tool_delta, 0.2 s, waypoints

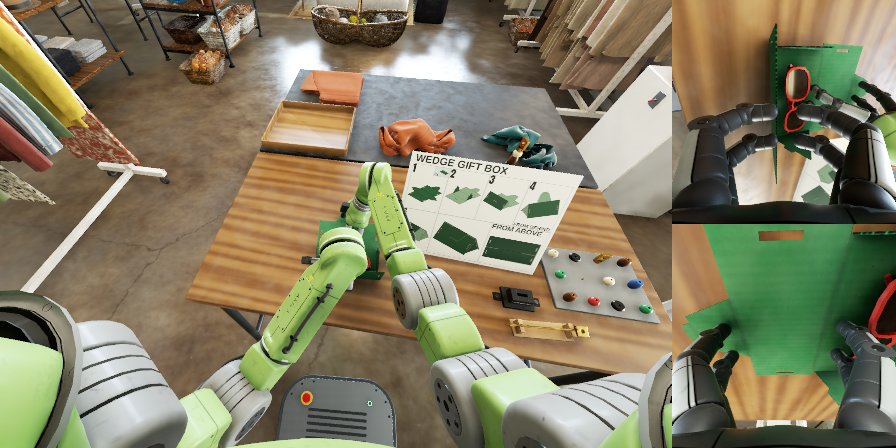R 38 721 477, -24 97 2, -8 0 -100, 117, tips 19 -67 146, 18 67 147, -18 66 147, -18 -66 147. L 18 646 318, 3 93 37, 7 -37 93, 17, tips 18 19 130, 18 -14 129, -18 -14 129, -18 19 130. Base. Camera 740, 0 82 58, 100 0 0

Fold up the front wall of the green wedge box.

R503503509501500500485t499503501i500493501m500499501r500500500 L503533524482500500504t500500499i500496502m500496503r500500500 B500500501
